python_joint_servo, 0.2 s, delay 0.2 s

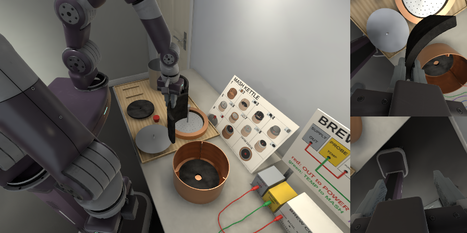R joints 20 4 18 125 0 33 -19, 323 -282 362, 0 0 -100, 0 -100 0, 94. L joints 3 13 29 114 -2 25 73, 372 205 297, 0 1 -100, 96 -27 0, 15. Torso joints 927. Base. Camera 453 -404 819, -7 71 -70, 99 10 0
right.servo_j([0.341, 0.064, 0.314, 2.186, -0.004, 0.579, -0.337])
right.gripper.move(0.094)
left.servo_j([0.044, 0.220, 0.503, 1.983, -0.027, 0.435, 1.280])
left.gripper.move(0.015)
torso.move(0.927)
base.move(0.000, 0.000, 0.000)

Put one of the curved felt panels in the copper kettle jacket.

right.servo_j([0.342, 0.064, 0.314, 2.186, -0.002, 0.579, -0.341])
left.servo_j([-0.209, 0.347, 0.444, 1.808, -0.001, 0.540, 1.276])
left.gripper.move(0.009)
